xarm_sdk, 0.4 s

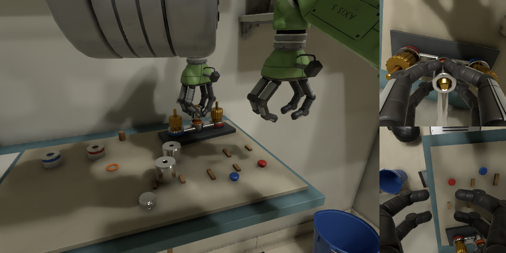R 382 -120 138, 0 0 -100, 0 100 0, 35, tips 19 -26 131, 18 25 131, -18 24 130, -18 -25 131. L 607 8 88, 0 0 -100, -34 94 0, 1, tips 20 8 143, 18 -10 144, -18 -11 145, -18 15 145. Base. Camera -35 187 336, 89 -21 -41, -24 -97 -3
right.set_servo_cartesian([382.4, -119.6, 138.1, 179.9, 0.0, -179.9])
right.set_gripper_position(236)
right.move_thumb(18.9, -25.8, 131.2)
right.move_index(18.4, 25.3, 131.0)
right.move_middle(-18.4, 24.4, 130.1)
right.move_ring(-18.4, -25.1, 130.8)
left.set_servo_cartesian([607.0, 8.5, 88.0, 179.9, 0.2, -160.3])
left.set_gripper_position(8)
left.move_thumb(20.3, 7.5, 142.6)
left.move_index(18.4, -9.7, 143.8)
left.move_middle(-18.4, -11.0, 144.8)
left.move_ring(-18.4, 15.0, 145.1)
base.move(0.0, 0.0, 0.0)

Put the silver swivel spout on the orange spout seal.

right.set_servo_cartesian([382.7, -119.5, 137.9, 180.0, -0.1, -179.9])
right.set_gripper_position(238)
right.move_thumb(18.9, -25.7, 131.2)
right.move_index(18.4, 25.1, 130.9)
right.move_middle(-18.4, 23.9, 130.0)
right.move_ring(-18.4, -25.4, 130.9)
left.set_servo_cartesian([606.2, 8.2, 78.6, 180.0, 0.2, -160.3])
left.set_gripper_position(0)
left.move_thumb(18.3, -2.4, 137.6)
left.move_index(18.4, 12.7, 131.1)
left.move_middle(-18.4, 14.4, 131.0)
left.move_ring(-18.4, -12.5, 131.1)
base.move(0.1, -0.1, 0.0)
